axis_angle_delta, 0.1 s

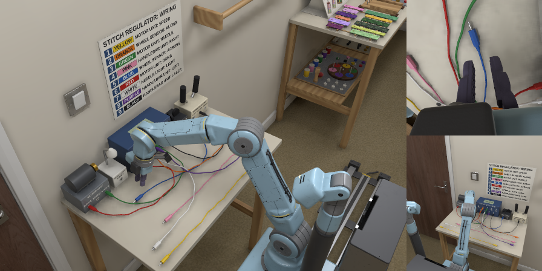R 562 181 929, 4 23 -97, 98 -19 0, 20. Base. Camera -134 749 1939, 44 -59 -67, -80 -59 -1

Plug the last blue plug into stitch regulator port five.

position: -0.2 0.4 -1.3; rotation: 0.09 0.06 0.99 5.1
base: 0.0 0.0 0.0
